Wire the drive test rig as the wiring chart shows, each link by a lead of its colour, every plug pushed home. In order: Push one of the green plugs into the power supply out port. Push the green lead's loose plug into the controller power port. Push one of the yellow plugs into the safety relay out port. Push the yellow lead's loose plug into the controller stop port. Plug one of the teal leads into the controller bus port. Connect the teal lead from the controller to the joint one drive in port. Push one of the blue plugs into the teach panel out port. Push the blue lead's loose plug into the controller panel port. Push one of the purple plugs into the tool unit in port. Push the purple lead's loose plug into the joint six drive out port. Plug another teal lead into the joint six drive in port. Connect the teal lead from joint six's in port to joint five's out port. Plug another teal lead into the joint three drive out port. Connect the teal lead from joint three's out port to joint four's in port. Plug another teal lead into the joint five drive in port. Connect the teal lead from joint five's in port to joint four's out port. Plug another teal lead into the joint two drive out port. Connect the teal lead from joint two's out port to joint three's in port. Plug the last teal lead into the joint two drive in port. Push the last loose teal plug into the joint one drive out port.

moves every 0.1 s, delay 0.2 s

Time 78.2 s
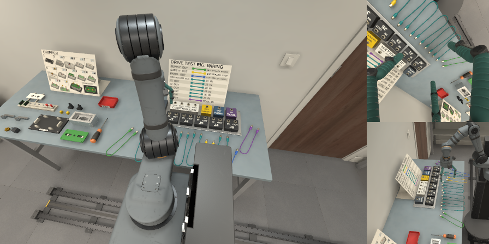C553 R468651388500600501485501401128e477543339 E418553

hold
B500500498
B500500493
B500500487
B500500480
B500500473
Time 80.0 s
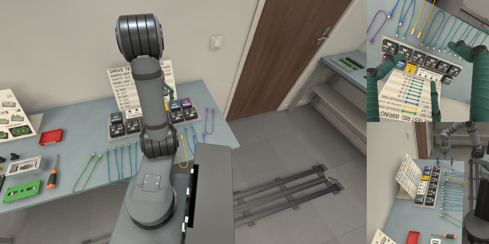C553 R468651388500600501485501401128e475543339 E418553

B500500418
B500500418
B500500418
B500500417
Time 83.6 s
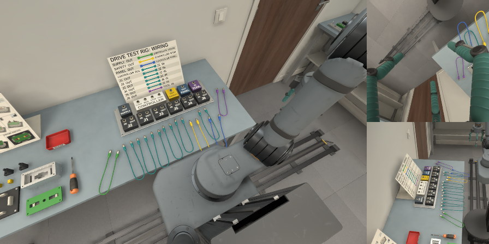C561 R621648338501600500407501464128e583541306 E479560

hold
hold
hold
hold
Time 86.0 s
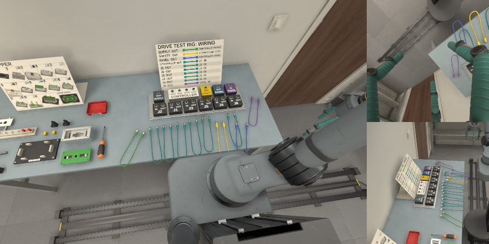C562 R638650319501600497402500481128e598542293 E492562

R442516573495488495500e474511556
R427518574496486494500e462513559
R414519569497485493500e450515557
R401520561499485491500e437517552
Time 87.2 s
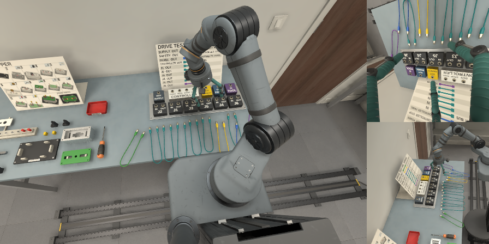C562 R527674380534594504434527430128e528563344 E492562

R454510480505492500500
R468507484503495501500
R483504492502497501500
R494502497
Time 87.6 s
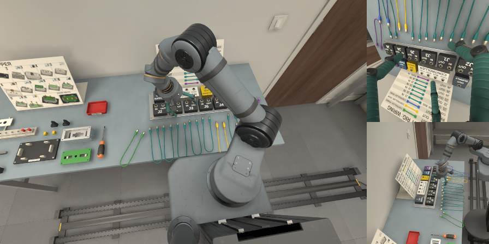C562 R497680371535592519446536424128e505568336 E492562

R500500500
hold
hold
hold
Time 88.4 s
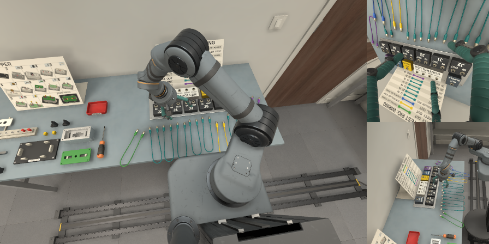C562 R493681368533592522449537422127e502569334 E492562

R485511481501478489460
R484515477501474487460e469519472
R484518476501472485460
R483520477502472485460
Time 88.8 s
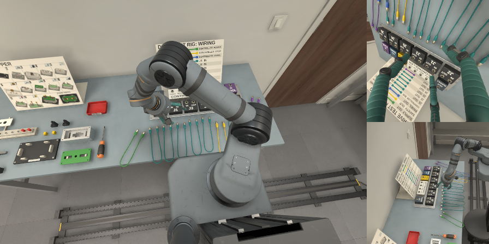C562 R488685362538587531474542413100e493573328 E492562

R484521478502472486460
R485523478502471487460
R486523480503472488467
R488524484502475489500
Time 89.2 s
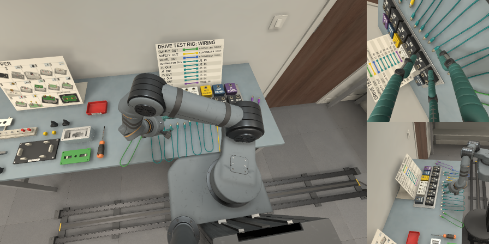C562 R481694352539577550523545413063e478583313 E492562

R491525490502478491500
R495522496501483493500
R498518499501489495500
R499513501500493498500e502514495
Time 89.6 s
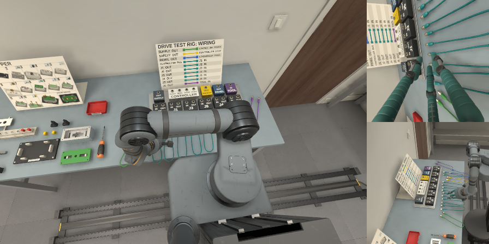C562 R476706344528568568564540434031e470597298 E492562

R500509502500496499500e505508499
hold
hold
hold
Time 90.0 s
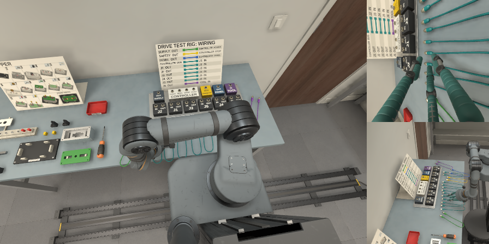C562 R475711345524566571571538441031e470604295 E492562

hold
R500500500 B500501499
B500508499
B500520500
B500534500
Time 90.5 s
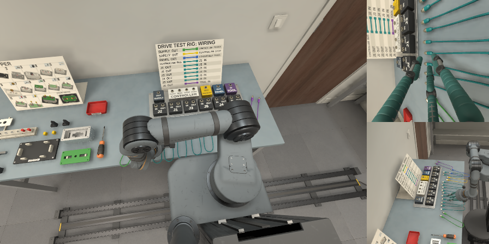C562 R475711345524566571571538441031e470604295 E492562

B501546500
B501555500
B500559500
B500559500
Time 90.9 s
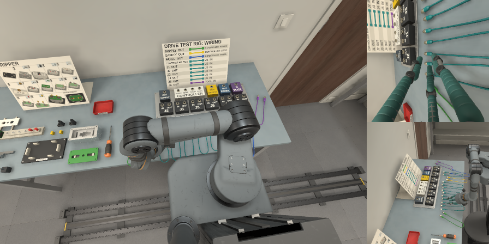C562 R475711345524566571571538441031e470604295 E492562

B500556500
B500548500
B501537500
B501524500
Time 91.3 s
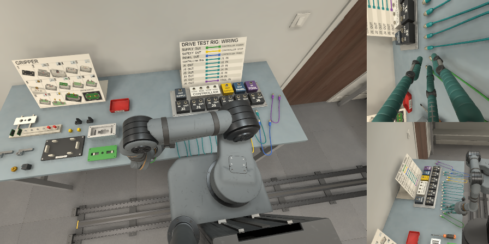C562 R475711345524566571571538441031e470604295 E492562

B500509500
hold
hold
hold
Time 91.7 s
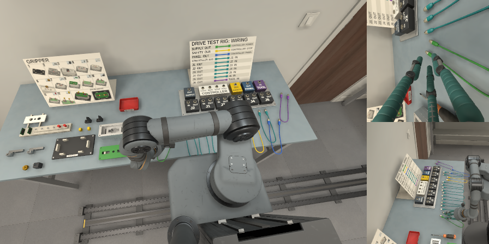C562 R476711345525566571571537441031e471604295 E492562

hold
hold
hold
hold
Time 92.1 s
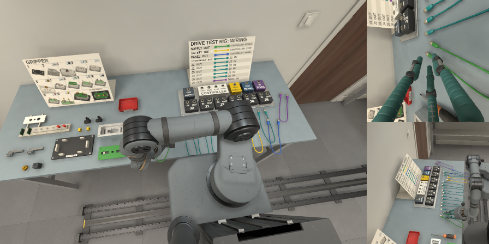C562 R475711345524566571571538441031e470604295 E492562

R498512504501501500500
R497523508502501499500
R500520513502501499500
R504510516502501500500
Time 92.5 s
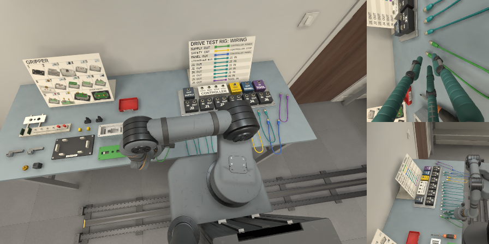C562 R475711345524566571571538441031e469606296 E492562

R507505517501501500500
R507504516
R504505512
R502505507
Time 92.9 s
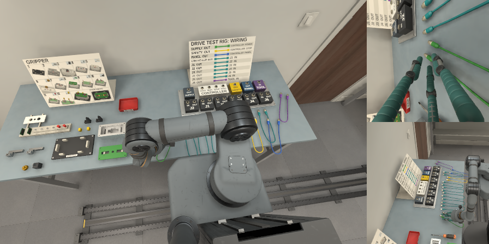C562 R476719352527563573570539440031e468614300 E492562

R501504503
R500505501500500500470
R500506500
R500507500
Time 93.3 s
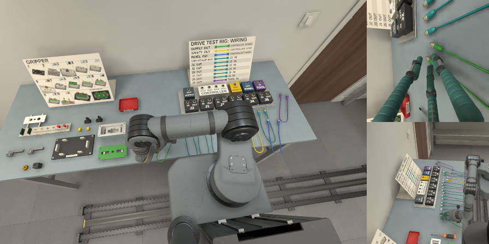C562 R478721356527563573570539440030e469616303 E492562

R502506499
R504505499
hold
R504505500498500499500
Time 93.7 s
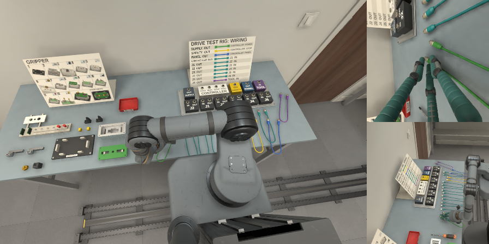C562 R477722356526563573570540441017e469617303 E492562

hold
hold
R504494499495503502500
R505481498492507504500
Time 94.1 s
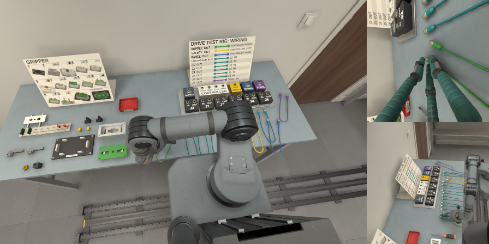C562 R477722356526563573570540441017e469617303 E492562

R505466499488511508500
R506457500486515511500
R509452501483519513500
R512450503482522514500
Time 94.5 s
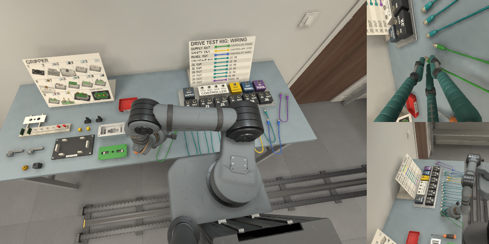C562 R478711355527575561559537428017e473603308 E492562

R512449504482524515500
R512448503483525516500
R513448502484526516500
R513447501486527516500e559457513
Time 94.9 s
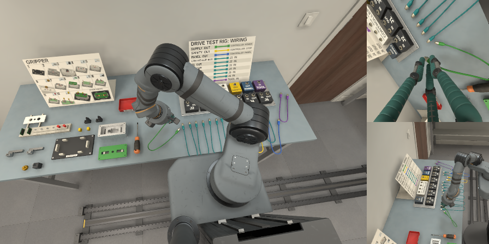C562 R483688356522593530524525406017e491571324 E492562

R513448501488527516500e563466502
R516449500490526516500e562471494
R523455499492524515500e560476488
R531464498494520513500e555480484
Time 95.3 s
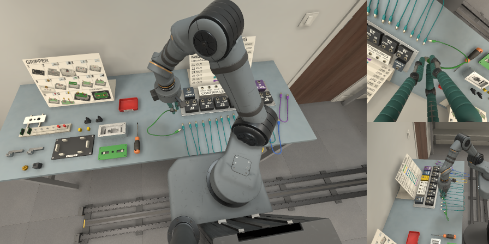C562 R489665357505600507480507402017e517551329 E492562

R541474498496516511500
R551483497498512508500
R558489497499510506500
R560492497499508505500
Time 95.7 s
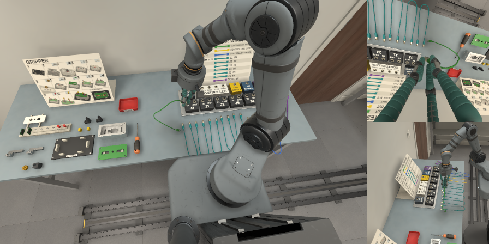C562 R505651357487599501454495411017e542542321 E492562

R561494497499508505500
R559495498499508505500
R554497501500507505500
R545501506500507505500
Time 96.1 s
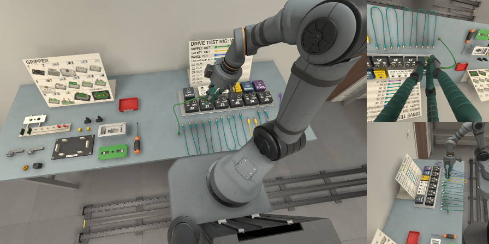C562 R528647356479598503445490417017e561539311 E492562

R528509515500507505500
R511518525501507505500
R494526535502507505500
R482532541502507505500
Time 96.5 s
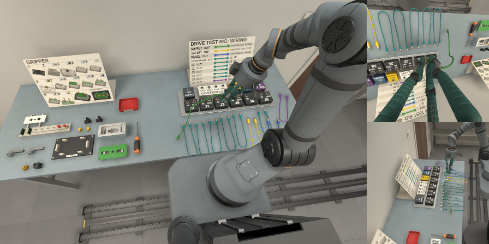C562 R548648359470595505437484424017e571540310 E492562

R477534544502507505500
R475535546503507506500
R474535546504507506500
R473535545503507506500
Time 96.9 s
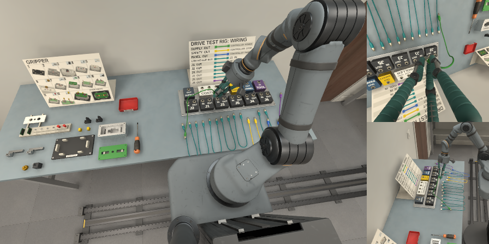C562 R541664378463592509430479431017e571549329 E492562

R473535545503507506500e491543531
R474535546504507507500e492544529
R474535545504507507500e490545528
R473535545504507506500e487545527
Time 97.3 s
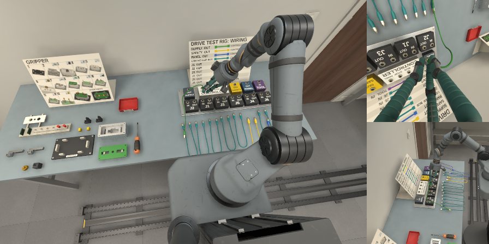C562 R530680398456588516426474438017e567566347 E492562

R473534542504507506500e487546523
R475530538504506506500
R478525529503505506500
R482519521503505505500
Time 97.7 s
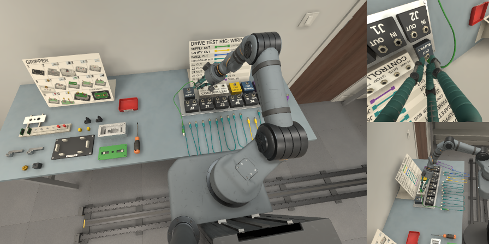C562 R520696416449583523423468444017e562586360 E492562

R487513513503504503500
R491507506502502502500
R495502502
hold
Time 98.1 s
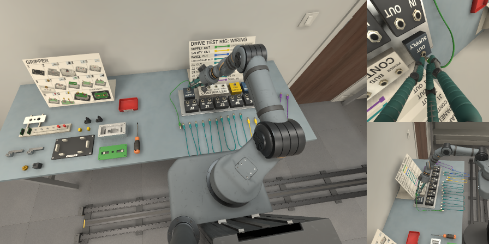C562 R513703424446579529422465448017e559600365 E492562

hold
hold
hold
hold
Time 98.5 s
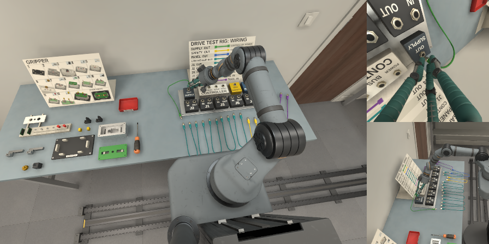C562 R512704425445578529422465448017e559601365 E492562

hold
R498503498500500501500
R498506497501500502500
R499506498
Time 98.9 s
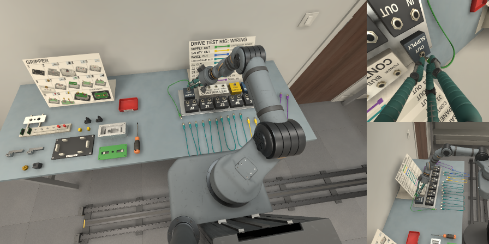C562 R512704425445578529422465448017e559601365 E492562

R499505499
R500505500
R500505501
R500507499
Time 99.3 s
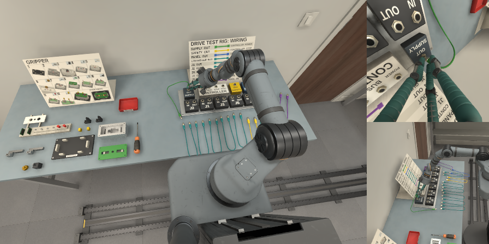C562 R511706424444577530423464447017e559604364 E492562

R500510498499501500500
R501513497
R501515496498500499500
R500515496497499498500
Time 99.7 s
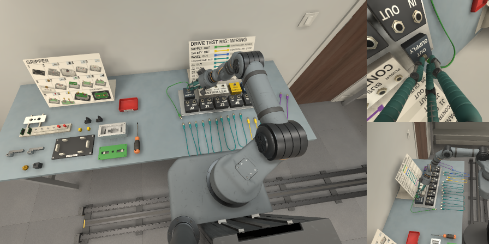C562 R511708425443576531423464448017e559606365 E492562

R499510497
R499506498499499498500
R499503499
R499502499
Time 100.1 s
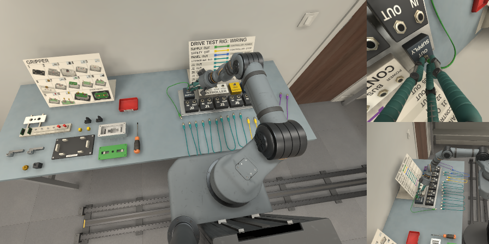C562 R512709425443576530423463448017e559607365 E492562

hold
hold
R499501500
R499500500500500499511
hold
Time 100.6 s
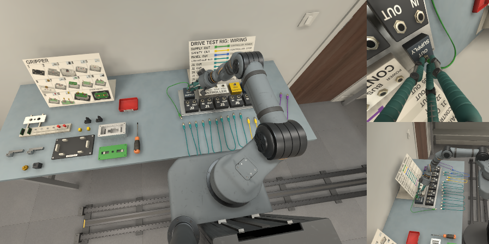C562 R512709424443577530423464448017e559607365 E492562

hold
hold
R501499499
R505494496499498498500
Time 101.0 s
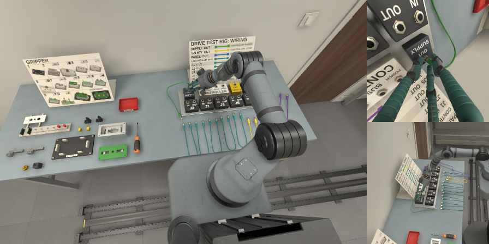C562 R512709424444577530423464448028e559606365 E492562

R510487491497496495500
R512482482495493491500
R511481473493489488503
R508482465492485484503
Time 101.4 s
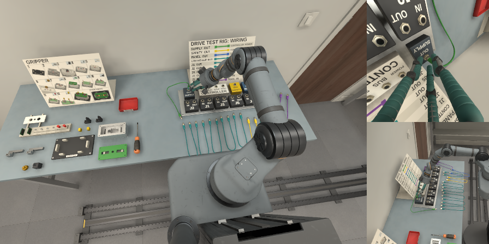C562 R515705421447581526423467445028e559601365 E492562

R506485457491481480500
R503488451491479478500
R502490449492478478500
R500490448495476477500
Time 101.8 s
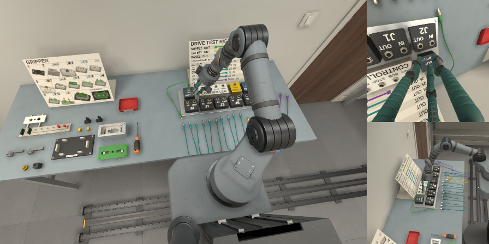C562 R518697405465594506431479431031e552583365 E492562

R498489450498476477500
R492487453501476478500
R488487457503476478500
R486490462505477478500
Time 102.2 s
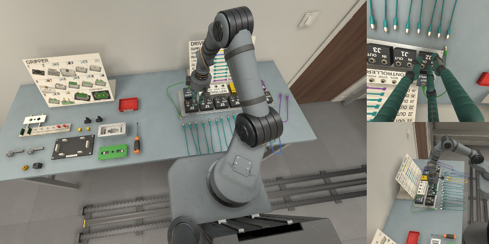C562 R518692383497600495454495411031e535569360 E492562

R486495468508480479500
R489502475508483482500
R494508481507486486500
R498511488505490490500
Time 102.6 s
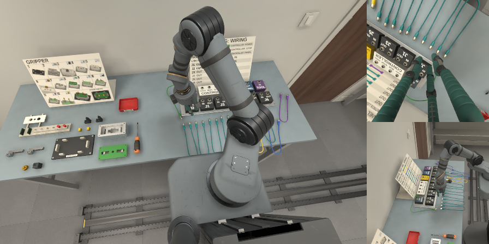C562 R511689368526596509486513402031e512563347 E492562

R500511495504494494500
hold
R500502499
hold
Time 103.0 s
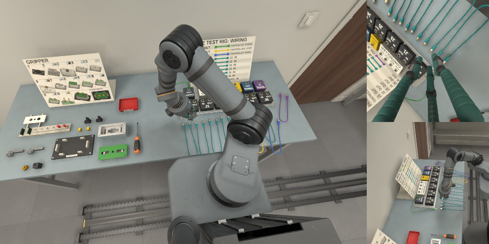C562 R510693363537591520501521402031e499569339 E492562

R500500500
hold
B500509500
B500524500
B500535500
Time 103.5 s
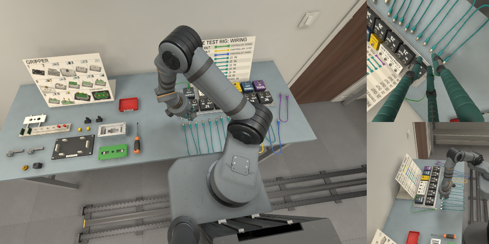C562 R510693363537591520501521402031e499570339 E492562

B500535500
B500525500
hold
R505500501500500500500
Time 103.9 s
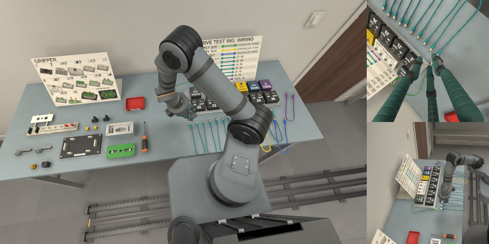C562 R511693363537591520501521402031e500570339 E492562

hold
hold
hold
hold
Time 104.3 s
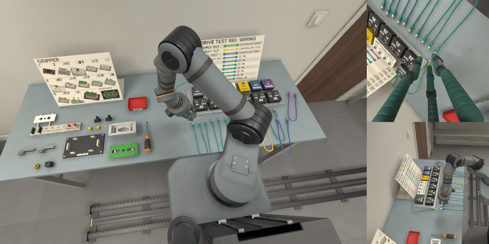C562 R510694363537591520501521402031e497570339 E492562

hold
R500498503502506499494
R498496506504513498500
R497495509505519496500
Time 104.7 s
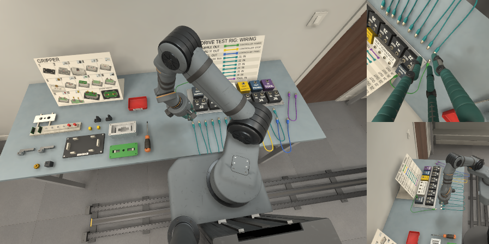C562 R510693363537591520502521402031e498570339 E492562

R498494512506525495500
R497493515506529495500
R497494516505531496500
R497496517504532496500
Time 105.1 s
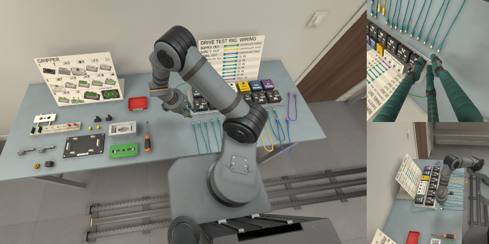C562 R509691367547587515475529408025e495573343 E492562

R497498518502533496500
R496500519500533498500
R496502520499533499500
R497503520499532500500
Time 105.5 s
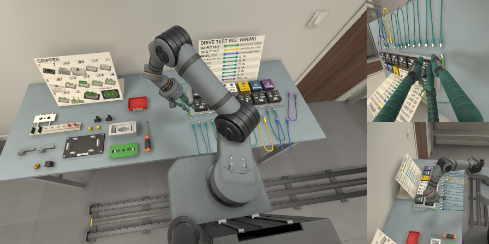C562 R508689375555583493436536432025e493580355 E492562

R498505519498531502500
R498508516497528504500
R499512512497524504500
R500514507498518503500
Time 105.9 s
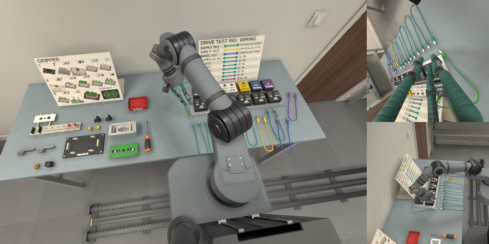C562 R507690383544583465411534470025e499593369 E492562

R501514503499513502500
R501512501499508502500
R502509500500504501500
R501505500
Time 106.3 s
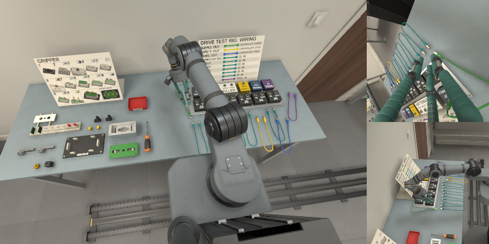C562 R507695386528583451405529495025e506606375 E492562

hold
hold
R500500500
R500505500e501505500
